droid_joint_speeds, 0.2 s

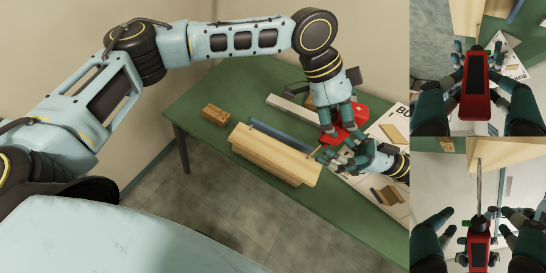R joints 63 58 -88 82 -2 68 -25, 481 -141 272, -2 100 0, -100 -2 0, 79, tips 18 -48 131, 19 47 131, -19 48 131, -19 -48 131. L joints 89 16 -82 85 106 -58 -115, 483 -135 351, 0 -68 -73, 100 1 -2, 34, tips 19 22 129, 19 -29 131, -19 -28 131, -19 23 130. Torso joints 765. Base. Head 27 56. Camera 118 30 672, 49 25 -83, 45 -89 0

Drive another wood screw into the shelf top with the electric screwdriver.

[0.00, 0.00, 0.00, 0.00, 0.00, 0.00, 0.00, 0.29, 0.000, 0.000, 0.000, 0.000, 0.000, 0.000, 0.000, 0.000, 0.000, 0.000, 0.000, 0.000, 0.03, 0.01, 0.03, 0.01, 0.01, -0.04, 0.03, 0.83, 0.000, 0.000, 0.000, 0.000, 0.000, 0.000, 0.000, 0.000, 0.000, 0.000, 0.000, 0.000, 0.001, 0.000, 0.000, 0.00, 0.00, 0.00]
